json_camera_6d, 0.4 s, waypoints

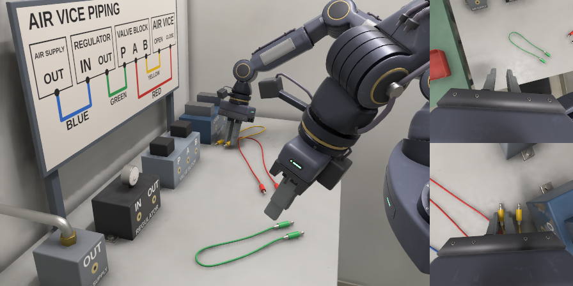R 49 -7 1239, -21 97 16, -77 -26 58, 12. L 91 86 541, -32 75 58, 59 -32 74, 23. Base. Camera 515, 1 -92 -40
{"right": {"position": [0.049, -0.007, 1.239], "rotation": [-0.598, 0.001, -0.802, -0.774, -0.260, 0.577], "gripper": 0.012}, "left": {"position": [0.091, 0.086, 0.541], "rotation": [-0.737, -0.583, 0.342, 0.594, -0.317, 0.739], "gripper": 0.023}, "base": [0.000, 0.000, 0.000]}

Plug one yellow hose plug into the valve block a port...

{"right": {"position": [0.046, -0.045, 1.183], "rotation": [-0.714, -0.046, -0.699, -0.658, -0.297, 0.692], "gripper": 0.000}, "left": {"position": [0.091, 0.086, 0.540], "rotation": [-0.737, -0.583, 0.342, 0.594, -0.317, 0.739], "gripper": 0.023}, "base": [0.000, 0.000, 0.000]}
